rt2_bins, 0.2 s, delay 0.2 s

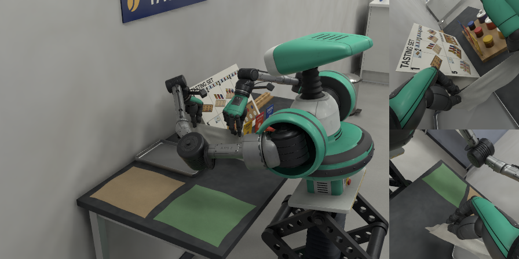R 347 -85 981, 1 0 -100, 5 100 0, 0, tips 15 40 125, 24 50 126, 4 48 126, -10 43 56, -22 42 51. L 531 -88 981, 0 0 -100, 2 100 0, 0, tips 16 -38 125, 23 -50 126, 8 -49 126, -10 -42 56, -22 -42 51. Base. Camera -247 1261 1676, 46 -78 -42, -87 -49 -3

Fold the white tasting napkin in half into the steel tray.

0 128 128 128 128 128 128 255 128 128 128 128 128 128 128 128 128 128 128 128 128 128 128 128 128 128 128 128 128 255 128 128 128 128 128 128 128 128 128 128 128 128 128 128 128 136 127 128
